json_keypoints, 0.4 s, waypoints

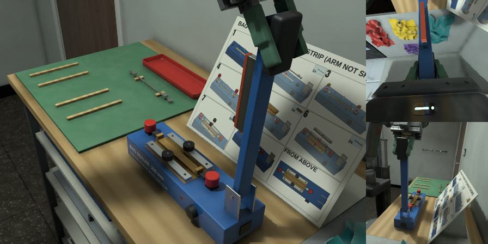R 499 550 375, 60 4 -80, -7 100 0, 40. Base. Camera 816 198 571, -70 45 -55, 53 85 1
{"arm": {"points": [426.8, 545.5, 471.0, 500.7, 520.6, 374.9, 496.6, 580.3, 375.0]}, "base": [0.0, 0.0, 0.000]}

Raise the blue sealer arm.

{"arm": {"points": [441.1, 546.4, 468.3, 511.7, 524.3, 370.3, 508.6, 576.1, 370.2]}}
